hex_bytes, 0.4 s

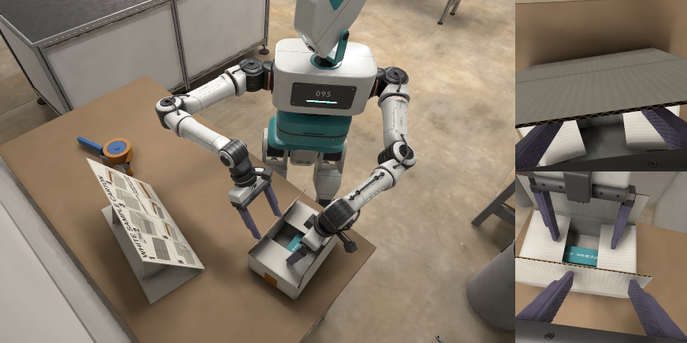R 53 894 518, 38 87 -31, -63 0 -78, 90. L 170 967 486, -20 97 15, -62 -1 -78, 128. Base. Camera 1853, 2 78 63, 100 -3 0

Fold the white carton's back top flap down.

89D7FAAB68008008004BE800800800800800800000800800800
